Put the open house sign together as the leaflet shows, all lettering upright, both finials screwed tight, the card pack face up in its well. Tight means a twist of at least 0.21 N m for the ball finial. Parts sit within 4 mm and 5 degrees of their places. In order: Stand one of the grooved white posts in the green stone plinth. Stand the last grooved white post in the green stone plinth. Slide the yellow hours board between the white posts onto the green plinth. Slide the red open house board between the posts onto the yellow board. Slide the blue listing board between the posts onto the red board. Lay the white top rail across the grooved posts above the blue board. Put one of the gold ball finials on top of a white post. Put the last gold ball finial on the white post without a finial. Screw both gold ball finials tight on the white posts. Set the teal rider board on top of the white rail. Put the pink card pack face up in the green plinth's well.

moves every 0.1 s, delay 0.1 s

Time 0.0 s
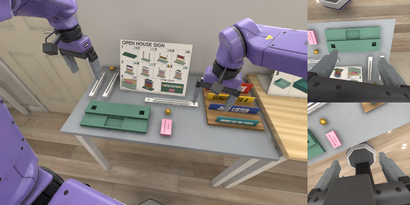C549 R547591328500600500593500464094e590526257 L438578353500600500406500535094e454504273 E521549

hold
B500500503
B500500511
B501500522
L498500500 B501500532
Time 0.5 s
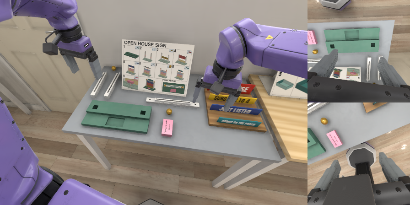C549 R547591328500600500593500464094e590526256 L438578353500600500407500535094e454504273 E521549

R498500501 B501500542
B501500551
L499500499 B502500559
L499500499 B502500566
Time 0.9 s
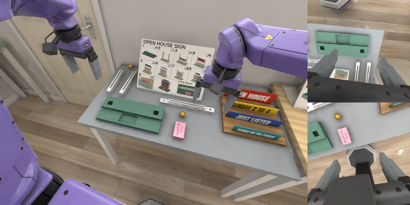C549 R547591328500600500593500464094e590526254 L438578353500600500406500535094e455504273 E521549

R499500500 B502500572
B502500576
L499500499 B503500578
L499500499 B503500579
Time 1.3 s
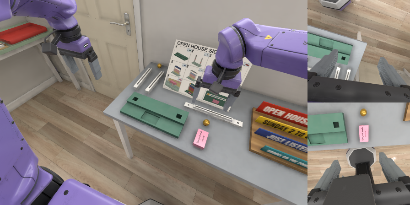C549 R547591328500600500593500464094e591526254 L437579353500600500406500535094e455504273 E521549

B502500579
B502500578
B502500575
B502500571
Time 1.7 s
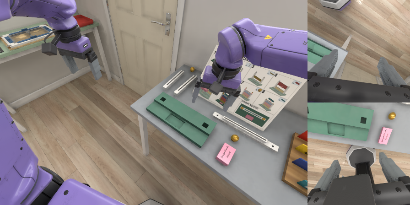C549 R547591328500600500593500464094e591526254 L437579352500600500407500535094e455504273 E521549

B502500565
B502500557
L501499500 B502500549
B501500540
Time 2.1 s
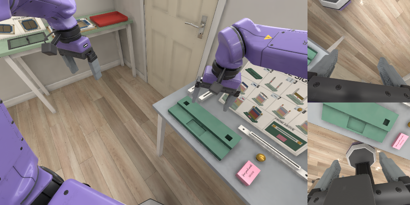C549 R547591328500600500593500464094e590526255 L437579352500600500407500535094e455504273 E521549

B501500530
R501500499 L501500500 B501500519
R502500499 L502500500 B501500509
L503500501 B505500502
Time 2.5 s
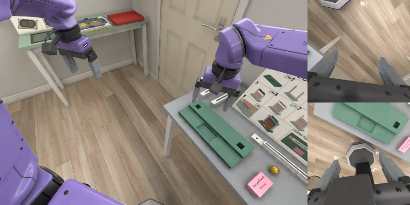C549 R547591328500600500593500464094e590526256 L438579353500600500407500535094e454504273 E521549

B516500499
B530500500
B543500501
B552500501
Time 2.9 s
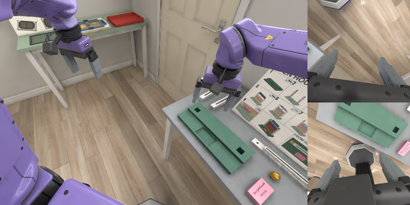C548 R547591329500600501593500464094e589526256 L438578353500600500407500535094e453504272 E521549

B558500501
B561500501
R500499499 B561500501
B557500501
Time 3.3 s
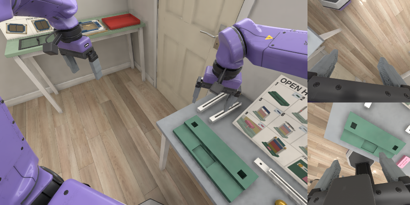C549 R547591328500600500593500464094e589526253 L438578353500600500407500535094e453504270 E521549

B550500501
B539500501
B527500501
B513500500
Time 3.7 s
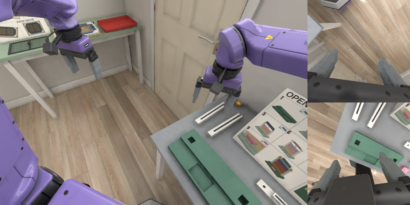C549 R547592328500600500593500465094e589525254 L438579352500600499406500535094e453504270 E521548

B504500496
B501500486
B503500472
R503501501 B506500459
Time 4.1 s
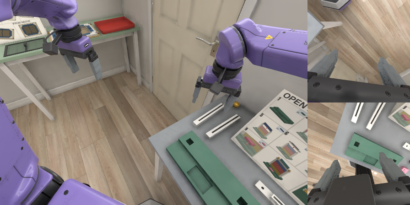C548 R547591328500600500593500464094e590526258 L438578353500600500407500535094e454504273 E521549

L504501502 B508500449
L503500501 B508500440
B509500433
R500499497 B510499428
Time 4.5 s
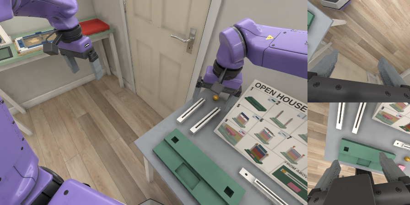C549 R548591328500600500593500464094e589525258 L438579353500600500407500535094e452504271 E521549

L501499500 B511499424
B511499424
B511499426
B510499429
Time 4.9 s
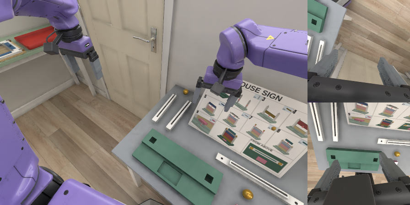C549 R548591328500600500593500464094e589525258 L438579353500600500407500535094e452504271 E521549

R500499499 B509499434
B508500443
L499500499 B507500453
B506500463
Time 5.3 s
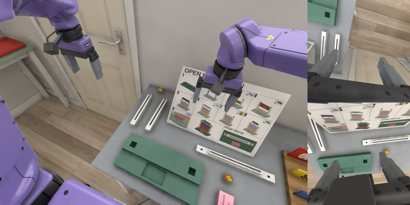C549 R548591328500600500593500464094e589526258 L438578353500600500407500535094e452504272 E521549

R498500500 B504500474
L498500499 B502500488
R497499500
R498499500
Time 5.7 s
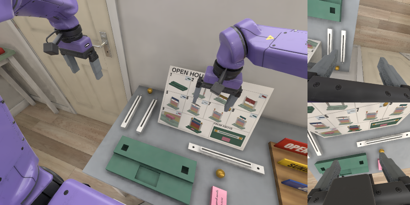C549 R547591328500600500593500464094e590526256 L438578353500600500406500535094e453504273 E521549

hold
L500500500
hold
hold
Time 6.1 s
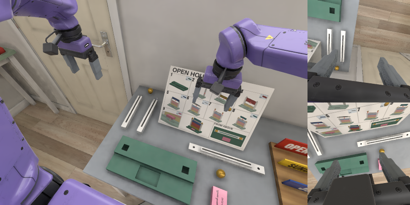C549 R547591328500600500593500464094e590526256 L438579353500600500407500535094e454504273 E521549

hold
hold
E488503
E461511
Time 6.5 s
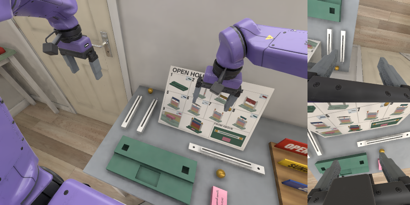C549 R547591328500600500594500465094e590526257 L438579353500600500406500535094e454504273 E521549

E430519
E409525
E410525
E433519
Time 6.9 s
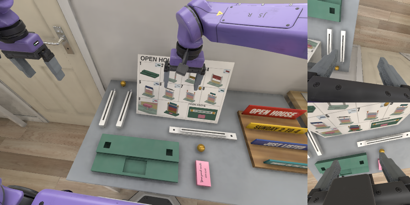C553 R517590339500600500600500493094e578524282 L405577331500600500400500507094e443502259 E504553

hold
hold
hold
hold
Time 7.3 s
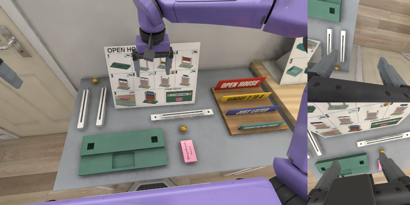C556 R498589341500600500599500511094e568523296 L389576314500600500401500489094e439502249 E494556

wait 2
R501500500500500500460 L501501500500500500460
R508502502500502500460 L503507502499500500460
R517505504500505500460 L506516505497500500468
R533509508500509500468 L511531510493499499500
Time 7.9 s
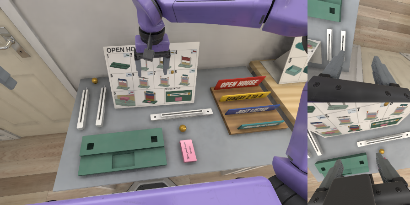C556 R498589341500600500599500510064e568523297 L389576313500600500401500489053e439502249 E494556

R546513512500513500500 L517544514490499499500
R556515515500515500500 L520554517488499498500
R561517516500517500500 L522558518487499498500
R563517516500517500500 L521560518486498498500
